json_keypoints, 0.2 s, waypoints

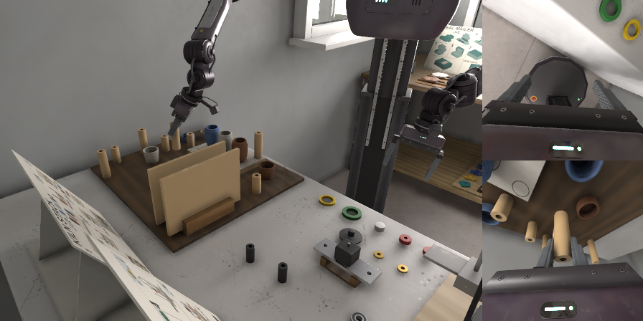R 375 -606 843, 16 -48 -86, 95 31 1, 27. L 213 115 789, 22 -19 -96, 5 -98 20, 110. Base. Camera 1228 82 1322, -78 -40 -49, -45 89 -1
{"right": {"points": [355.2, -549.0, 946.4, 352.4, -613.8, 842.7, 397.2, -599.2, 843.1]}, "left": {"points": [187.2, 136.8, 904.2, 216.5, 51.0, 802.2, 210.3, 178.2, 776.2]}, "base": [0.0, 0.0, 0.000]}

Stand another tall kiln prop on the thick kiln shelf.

{"right": {"points": [307.7, -539.0, 945.2, 306.4, -602.6, 841.4, 345.7, -590.4, 841.6]}, "left": {"points": [187.2, 136.9, 904.2, 216.5, 51.1, 802.3, 210.3, 178.3, 776.2]}}
